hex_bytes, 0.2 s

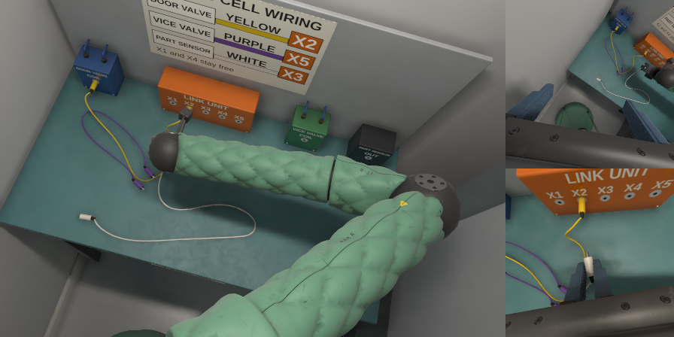R -73 996 433, 3 89 46, 100 0 -6, 12. L -443 578 135, 4 90 43, 98 -11 14, 110. Camera 1106, 11 93 35, 99 -12 0

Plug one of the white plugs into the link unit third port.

8FB8FD9677517FB964FFF800800800800800800000
